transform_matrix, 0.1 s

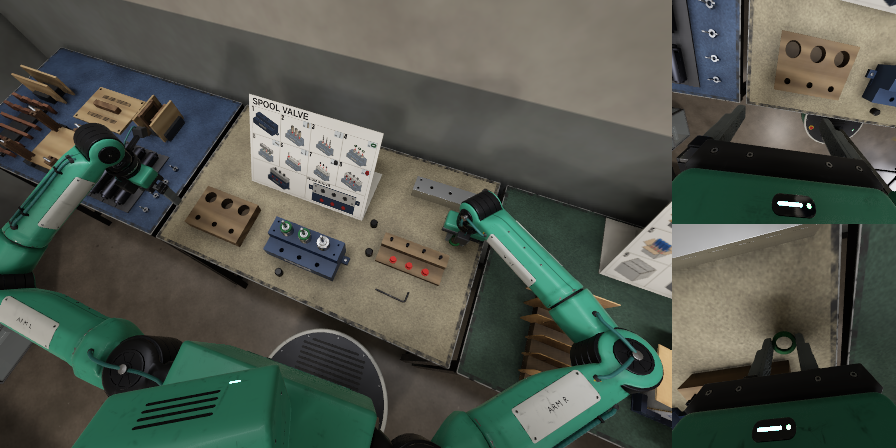R 614 -295 38, 0 0 -100, -10 -100 0, 33. L 435 519 232, 0 0 -100, -10 -100 0, 110. Base. Camera 209 -113 942, 36 18 -92, 31 -95 -7
right matrix: 0.995 -0.100 -0.001 0.614 -0.100 -0.995 0.001 -0.295 -0.001 -0.001 -1.000 0.038; gripper: 0.033
left matrix: 0.995 -0.099 0.001 0.435 -0.099 -0.995 -0.003 0.519 0.001 0.003 -1.000 0.232; gripper: 0.110
base: 0.000 0.000 0.000

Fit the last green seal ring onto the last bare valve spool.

right matrix: 0.995 -0.100 -0.001 0.614 -0.100 -0.995 0.000 -0.295 -0.001 0.000 -1.000 0.043; gripper: 0.000
